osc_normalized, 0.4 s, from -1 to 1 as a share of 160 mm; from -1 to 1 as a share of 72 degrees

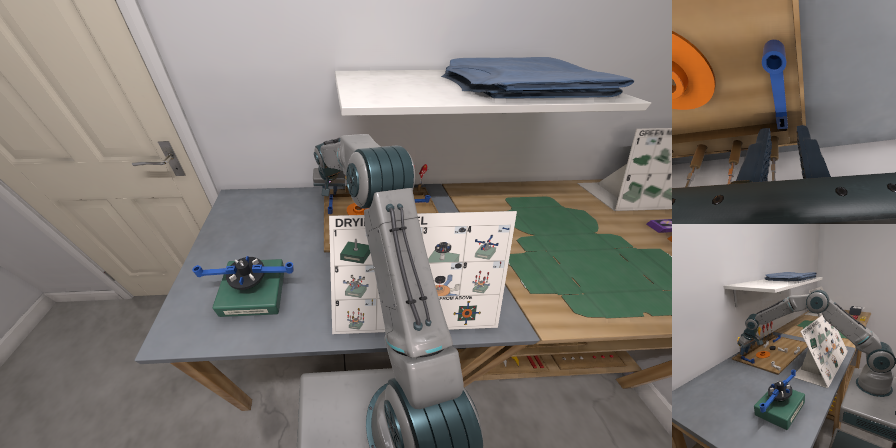R 765 130 65, 41 -3 -91, 7 100 0, 25. Base. Camera 6 146 616, 72 -4 -69, -5 -100 0

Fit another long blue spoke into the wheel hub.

[0.006, -0.002, -0.177, -0.007, 0.000, 0.008, 0.54, 0.000, 0.000, 0.000]
